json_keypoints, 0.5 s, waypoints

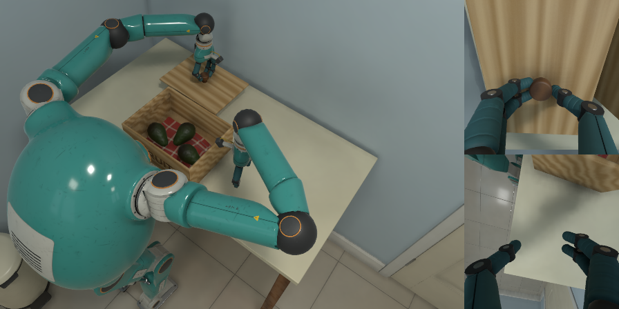R 313 -295 192, 1 0 -100, 94 33 1, 65, tips 0 -42 145, 12 41 146, -12 41 146. L 628 105 118, -1 0 -100, -100 3 1, 26, tips 0 22 145, 12 -21 147, -12 -20 147. Base. Camera -207 -582 1135, 48 30 -82, 60 -80 6
{"right": {"points": [312.0, -295.3, 312.2, 272.4, -309.3, 192.0, 353.1, -281.3, 192.5], "thumb": [0.0, -41.9, 145.4], "index": [11.5, 40.7, 146.4], "middle": [-11.5, 40.6, 146.4]}, "left": {"points": [628.7, 104.8, 237.9, 604.8, 105.3, 118.1, 650.4, 104.0, 117.7], "thumb": [0.0, 21.8, 145.1], "index": [11.5, -21.3, 146.6], "middle": [-11.5, -20.5, 146.6]}, "base": [0.0, 0.0, 0.000]}

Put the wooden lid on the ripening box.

{"right": {"points": [311.8, -295.3, 312.3, 272.1, -309.4, 192.0, 353.0, -281.3, 192.5], "thumb": [0.0, -42.1, 145.4], "index": [11.5, 41.1, 146.4], "middle": [-11.5, 40.9, 146.4]}, "left": {"points": [609.6, 98.1, 303.1, 593.1, 98.5, 183.2, 623.9, 97.6, 183.0], "thumb": [0.0, -2.9, 134.2], "index": [11.5, -2.2, 139.6], "middle": [-11.5, -2.5, 139.6]}}
